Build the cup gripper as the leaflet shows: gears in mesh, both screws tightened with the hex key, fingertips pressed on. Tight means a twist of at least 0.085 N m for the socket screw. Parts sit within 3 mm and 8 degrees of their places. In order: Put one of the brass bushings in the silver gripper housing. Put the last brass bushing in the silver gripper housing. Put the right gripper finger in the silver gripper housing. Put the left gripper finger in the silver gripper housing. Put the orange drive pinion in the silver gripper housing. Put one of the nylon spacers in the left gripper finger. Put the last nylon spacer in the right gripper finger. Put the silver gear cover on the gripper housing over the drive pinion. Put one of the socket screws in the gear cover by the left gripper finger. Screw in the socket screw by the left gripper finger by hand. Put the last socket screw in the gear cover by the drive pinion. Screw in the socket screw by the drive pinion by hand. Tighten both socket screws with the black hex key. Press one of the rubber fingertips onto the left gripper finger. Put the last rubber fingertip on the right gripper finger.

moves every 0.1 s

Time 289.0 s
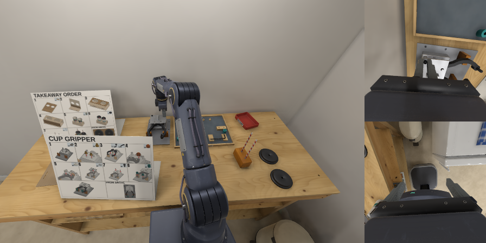C545 R602608229500600500510500401110e549533173 L471651419500600500507500400009e502567351 E584545

hold
L500499499501500500500
hold
L500498499500488500500
L500499499500468500500
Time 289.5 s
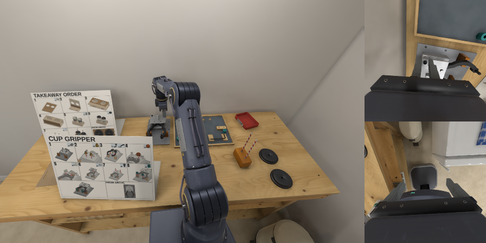C545 R602608229500600500510500401110e549533173 L472651419500600500512500401017e502567351 E584545

L500500499500452500500
L499499498500446500500
L500499498500446500500
L499499498500446500500
L499499499500446499500
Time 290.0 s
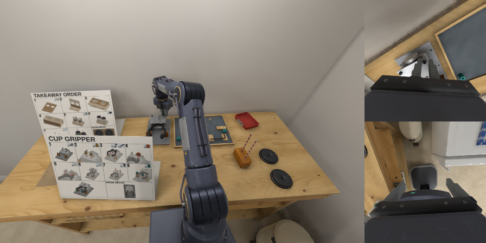C545 R602608229500600500510500401110e549533173 L471651419500600500590500457017e506567352 E584545

L499499499500445499500
L500499499500445500500
L500500499500446500500
L500499499500446500500
L499499499500445500500
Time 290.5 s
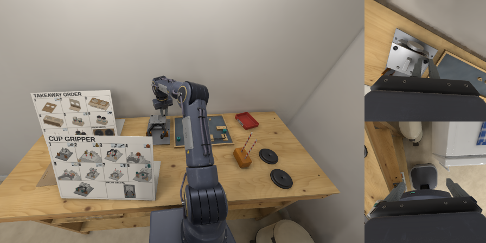C545 R602608229500600500510500401110e549533173 L471651419500600500587500550017e509569354 E584545

L500499499500446500500
L499499499501445500500
L500499499501458500500
L500499499500478500500
hold
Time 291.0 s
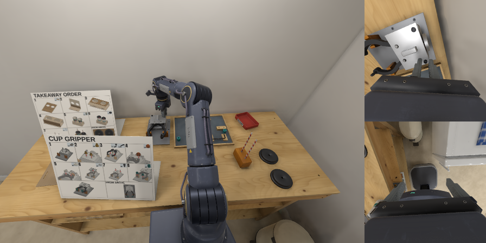C545 R602608229500600500510500401110e549533173 L471651419500600500536500593017e512570355 E584545

L499499499500499500500
hold
hold
L500499499500501500497
hold
hold
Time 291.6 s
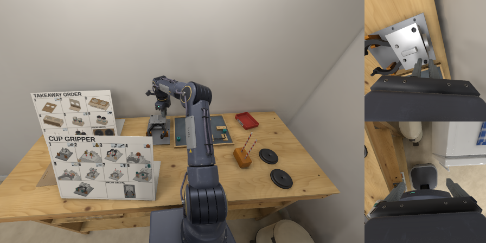C545 R602608229500600500510500401110e549533173 L471651419500600500536500593017e512570355 E584545

hold
L500499499500500499497
hold
L499500499500500500497
hold
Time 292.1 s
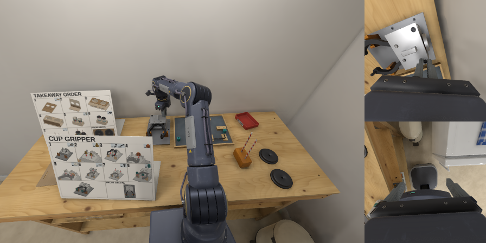C545 R602608229500600500510500401110e549533173 L471651419500600500536500593009e512571355 E584545

hold
hold
L499500498500511500500
L499500498500532500500
L499499499500548500500
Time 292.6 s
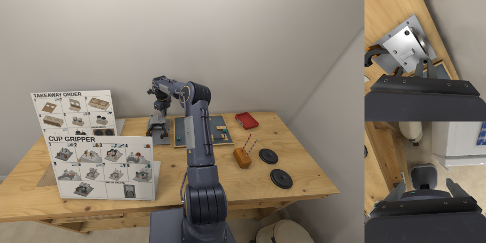C545 R602608229500600500510500401110e549533173 L471651419500600500561500579009e511570355 E584545

L499499499500553500500
L499499499500547500500
L500499499500533500500
L500498499500523500500
L500498499500518500500
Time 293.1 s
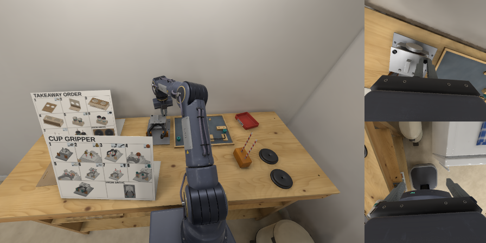C545 R602608229500600500510500401110e549533173 L471651419500600500596500526009e508569354 E584545

L500498499500518500500
L500499499500518500500
L500499499500518500500
L500499499500493500500
hold
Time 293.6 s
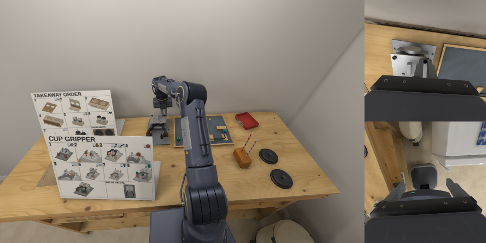C545 R602608229500600500510500401110e549533173 L471651419500600500600500510009e508568353 E584545

hold
hold
hold
L500499499500500500511
hold
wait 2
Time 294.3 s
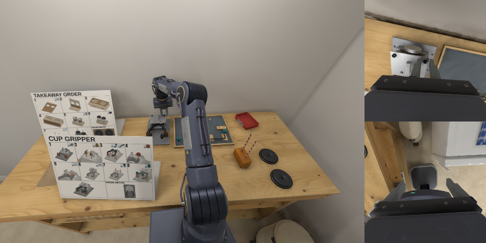C545 R602608229500600500510500401110e549533173 L471651419500600499599500517020e508569354 E584545

hold
hold
L499495499
L500489498
L500480498500501500500
L504475497499503500500
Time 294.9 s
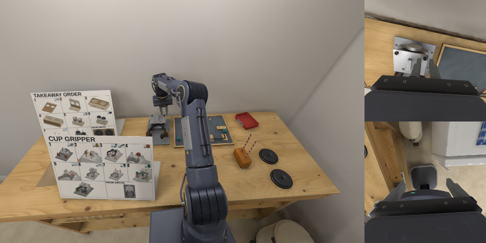C545 R602608229500600500510500401110e549533173 L471646418500600499599500516020e508567353 E584545

L514478493497508501500
L525485489495513501500
L533490484494516501500
L536492482493518502500
L535494482493518502500
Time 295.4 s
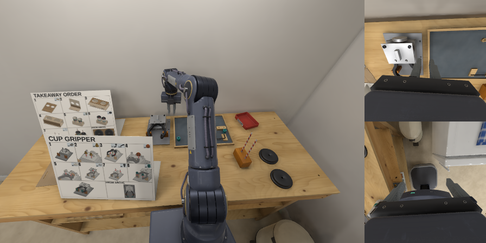C545 R602608229500600500510500401110e549533173 L486639412496599490599503490020e515560348 E584545

L534495483492518502500
L533494484492518502500
L535493485492518502500
L535493484493519502500
L534494483493519501500
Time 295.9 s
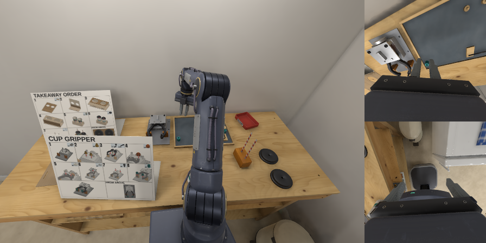C545 R602608229500600500510500401110e549533173 L504637404487597480591504458020e522555343 E584545

L534494483492519501500
L534495485492518502500
L534497486493518503500
L532500485494518504500
L529504484494517506500
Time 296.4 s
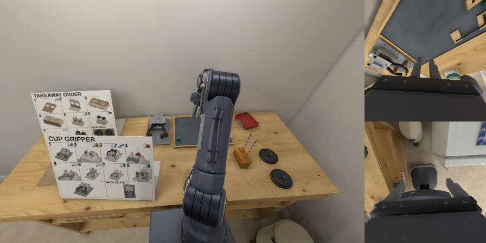C545 R602608229500600500510500401110e549533173 L519636398476594475575501433020e528552339 E584545

L527508484495517508500
L528511484495517509500
L528510485496517509500
L528510485496517509500
L527509485496517509500
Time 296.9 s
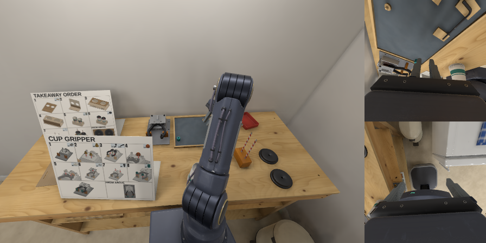C545 R602608229500600500510500401110e549533173 L535641390453586478548504412020e537553338 E584545

L527509486495517508500
L529510486495517508500
L528511486496517509500
L526511485496517509500
L524509487496516508500
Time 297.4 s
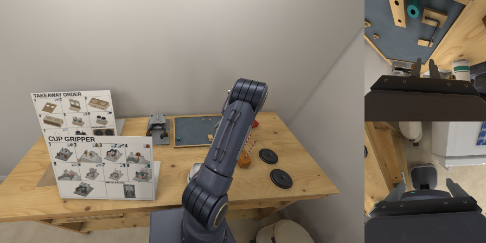C545 R602608229500600500510500401110e549533173 L550647383435575489519502402020e548557337 E584545

L521507489496513506500
L515504492498509504500
L510503495499506503500
hold
hold
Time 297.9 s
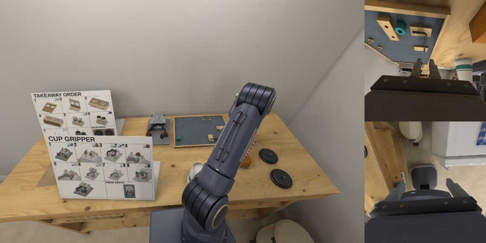C545 R601608229500600500510500401110e549533173 L556649380430571495507500400020e554560336 E584545

L499499499500500500500
hold
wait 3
L500501500
L500504501
L501509501
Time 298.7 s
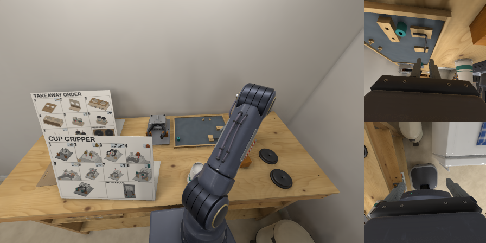C545 R602608229500600500510500401110e549533173 L556651381430571495507500400020e555561337 E584545

L502513501
L501515501
L500515501
L499514500
L499512499
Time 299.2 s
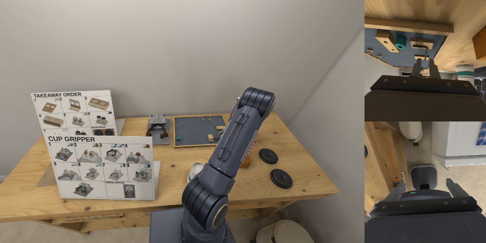C545 R602608229500600500510500401110e549533173 L557658382430571495507500400020e558566339 E584545

L499510499
L500507499
L500504499
hold
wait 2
L499499499
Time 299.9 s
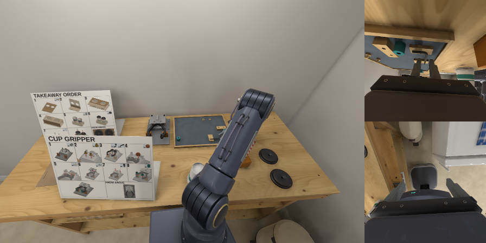C545 R601608229500600500510500401110e549533173 L557661381430571495507500400020e559568340 E584545

L499501500
L499503500
L499504499
L499504499
L499503499
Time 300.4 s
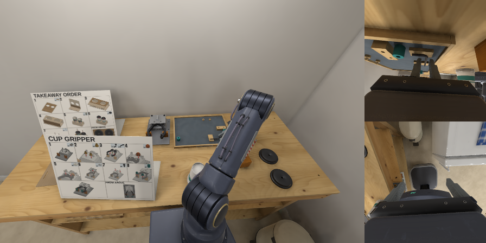C545 R602608229500600500510500401110e549533173 L557663382430571495507500400020e559569340 E584545

L499502499
L499501499
L499501499
L499500499
hold
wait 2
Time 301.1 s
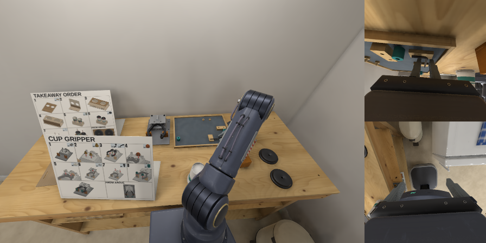C545 R602608229500600500510500401110e549533173 L557664382430571495507500400020e560570341 E584545

L499499498
L499499497
L499499497
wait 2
L500499499500500500480
hold
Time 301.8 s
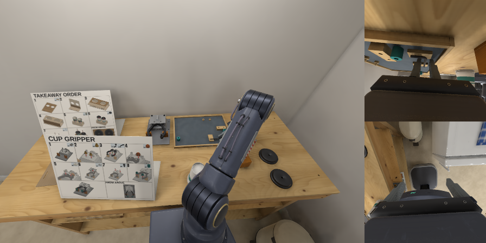C545 R602608229500600500510500401110e549533173 L557664381430571495507500400020e560569340 E584545

hold
L499499499
hold
hold
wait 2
L499495499
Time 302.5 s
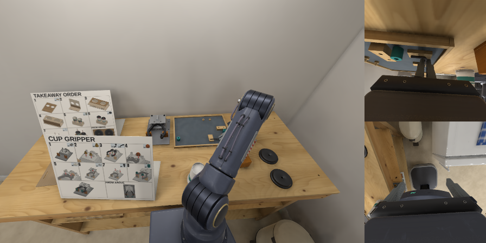C545 R601608229500600500510500401110e549533173 L557664381430571495507500400005e560569340 E584545

L499490499
L499482500
L498476500
L496470502
L493468504
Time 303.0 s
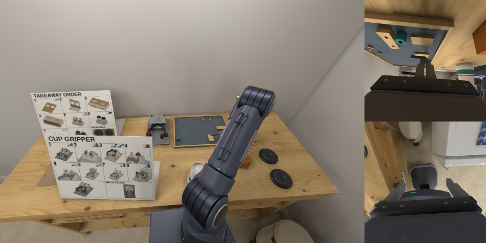C545 R601608229500600500510500401110e549533173 L556655382430571495507500400005e557564338 E584545

L489467506
L486467506
L486469505
L488473504
L492481503
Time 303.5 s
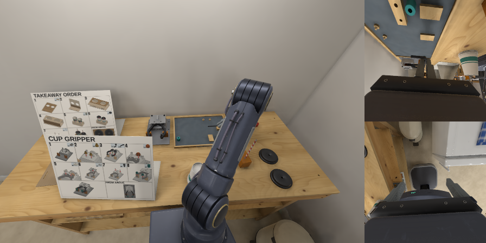C545 R602608229500600500510500401110e549533173 L551640385430571495507500400005e550557335 E584545

L495487502
L497494501
L498497500
hold
hold
L497499499501499499500
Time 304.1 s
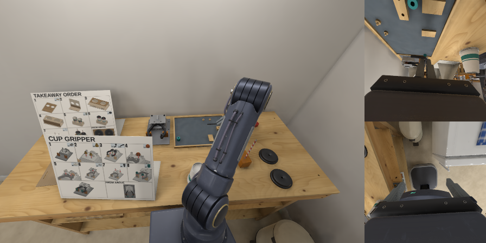C545 R602608229500600500510500401110e549533173 L549637386430571495507500400005e549556335 E584545

L493498500502497497500
L486496502503493494500
L481494504504490492500
L478492505506487490500
L476491505507486489500
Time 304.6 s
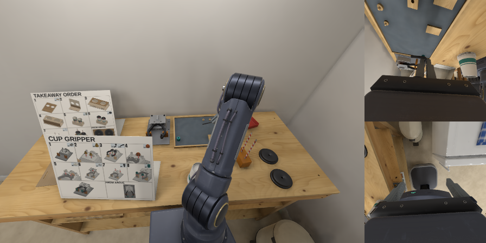C545 R602608229500600500510500401110e549533173 L542635388440580490523505403005e542552334 E584545

L475491505507485489500
L474491507507485489500
L475491508507485489500
L475490508507485488500
L475491508507485488500
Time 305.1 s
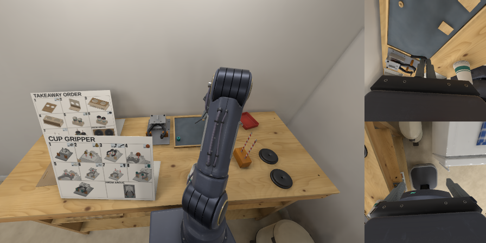C545 R602608229500600500510500401110e549533173 L529630392461591487549509414005e531546331 E584545

L475492507508485489500
L475492506508485489500
L474491506507485489500
L473490507507485488500
L473490507507485488500
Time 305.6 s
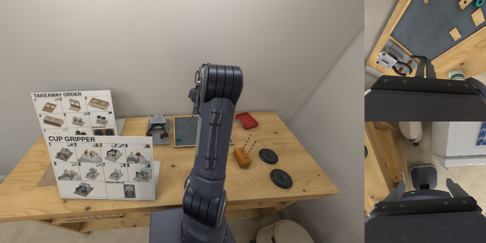C545 R602608229500600500510500401110e549533173 L516626396483598492572507431005e523542327 E584545

L473490507508485489500
L473491508508485489500
L474493510509486491500
L473494512510486493500
L470497513511485495500
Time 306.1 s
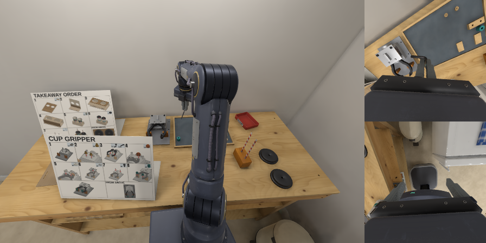C545 R602608229500600500510500401110e549533173 L503623402500600505588503453005e519541325 E584545

L467501513513485496500
L465502513514485497500
L465501512514485498500
L464500512513485498500
L465499513513485498500
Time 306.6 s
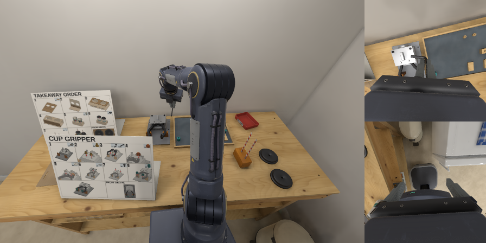C545 R602608229500600500510500401110e549533173 L485624409500596528598506479005e516541325 E584545

L465499512513485498500
L464499512514484498500
L465499512514485498500
L464500512514485498500
L464500512513485498500
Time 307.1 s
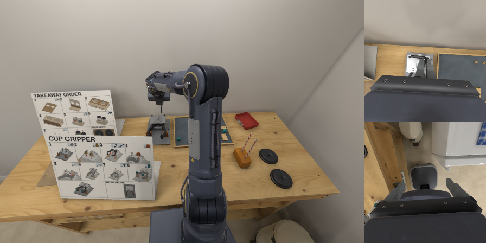C545 R602608229500600500510500401110e549533173 L469624415494588547600504505005e514543328 E584545

L466500511513485499500
L469505509514485500500
L473511504513485502500
L477514500511486503500
L483514498509488503500
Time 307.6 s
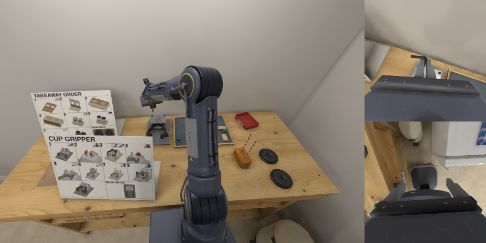C545 R602608229500600500510500401110e549533173 L453629419477575563594501533005e512545332 E584545

L488512497507491502500
L492508497505494501500
L496503498
hold
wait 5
L499500500
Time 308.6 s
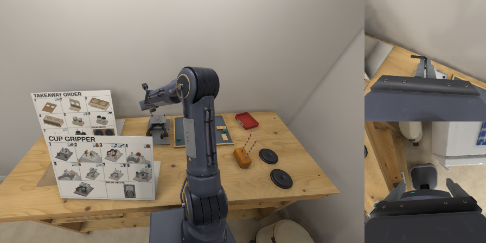C545 R602608229500600500510500401110e549533173 L450632418472570565592500539005e510546333 E584545

L499502500
L500503500
L500503500
L500502500
L500502500
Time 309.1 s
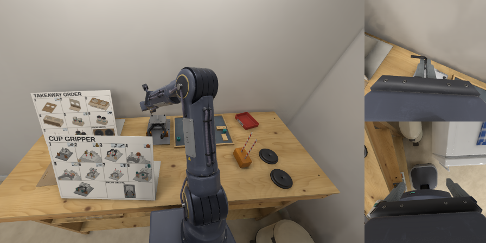C545 R602608229500600500510500401110e549533173 L450633419472570565592500539005e509547333 E584545

L500502500
L501503499
L500502499
hold
hold
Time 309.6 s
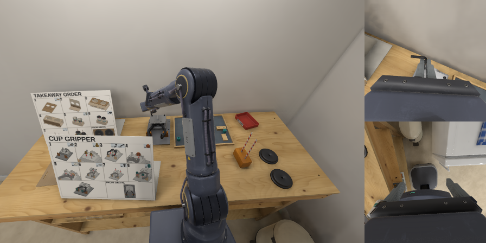C545 R602608229500600500510500401110e549533173 L450635419472570565592500539005e509547334 E584545

hold
hold
hold
L500499499
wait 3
L501500499
hold
L500500498
L499500498
L499501498
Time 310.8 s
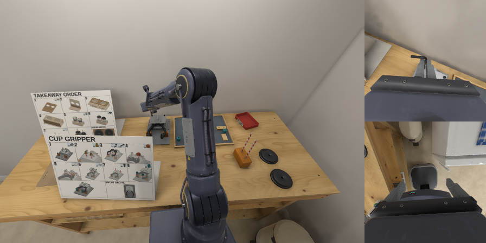C545 R602608229500600500510500401110e549533173 L451635419472570565592500539005e509547334 E584545

hold
L499501498
L499502498
L500499499500500500500
hold
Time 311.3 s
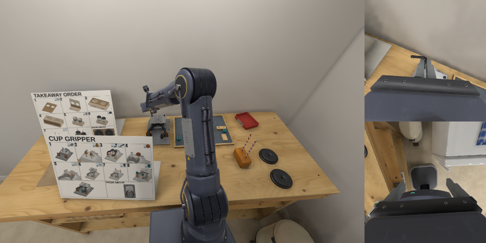C545 R602608229500600500510500401110e549533173 L451635419472570566592500539005e508547334 E584545

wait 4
L499499498
hold
L499499498
hold
hold
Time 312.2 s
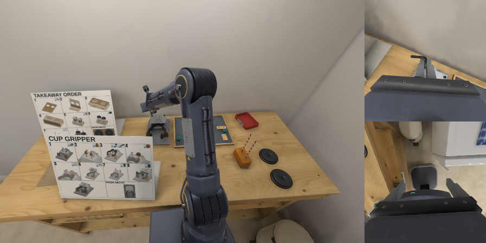C545 R602608229500600500510500401110e549533173 L451635419472570565592500539005e509547334 E584545

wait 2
L500500499
L500501499
L500502499
L500503499499500500500
hold
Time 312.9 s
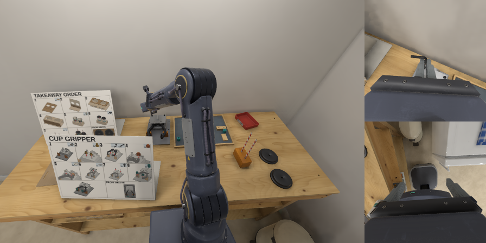C545 R602608229500600500510500401110e549533173 L451635419472570566592500540005e508547334 E584545

L500502499
hold
L500502498
hold
L499502497
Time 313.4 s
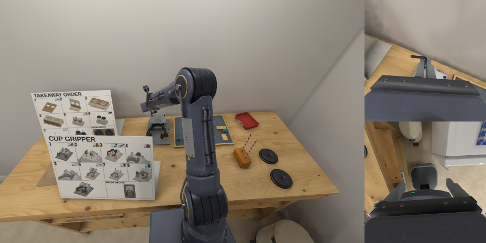C545 R602608229500600500510500401110e549533173 L451635419472570565592500539005e509547334 E584545

L498502498
hold
L499502499
hold
L500502500
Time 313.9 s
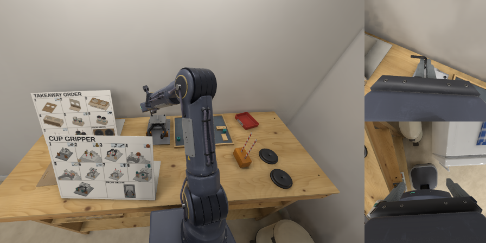C545 R602608229500600500510500401110e549533173 L450635419472570565592500539005e509547334 E584545

L501502500
hold
L502501499
hold
L502502498
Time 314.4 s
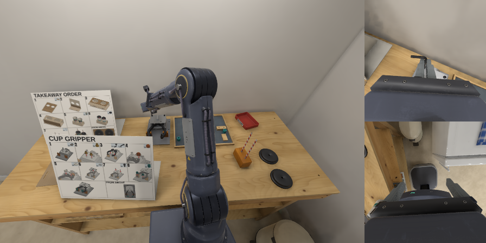C545 R602608229500600500510500401110e549533173 L451635419471570565592501540005e509547334 E584545

hold
L500502497
L499502497
L498502497
L497502497
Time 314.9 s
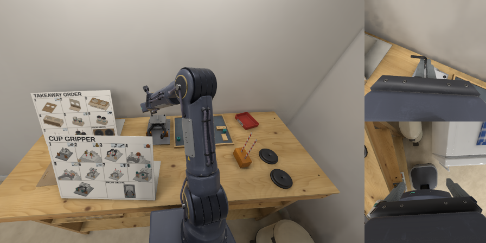C545 R602608229500600500510500401110e549533173 L451635419472570566592500539005e509547334 E584545

L497502498
L497502499
L498501499
L499501499
L499502499500500501500
